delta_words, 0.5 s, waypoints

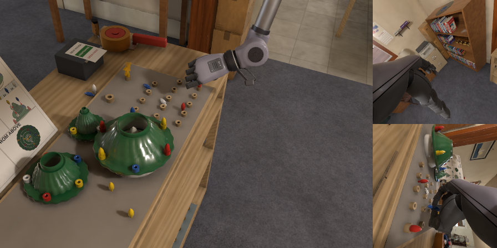R 58 687 877, -56 69 46, -73 -15 -67, 2, tips 16 32 108, 22 55 110, 5 44 67, -12 42 60, -27 38 54. L 398 148 24, 0 100 0, 60 0 80, 96, tips 15 12 123, 26 -105 124, 5 -106 125, -16 -106 122, -40 -102 103. Base. Camera 1614, 5 71 71, 100 -7 0

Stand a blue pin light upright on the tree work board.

R right 2 down 10 near 3 tipaway 7 tipleft 10 close 2t501503499i500497498m500500499r500500499l500500500 L right 0 B500500500
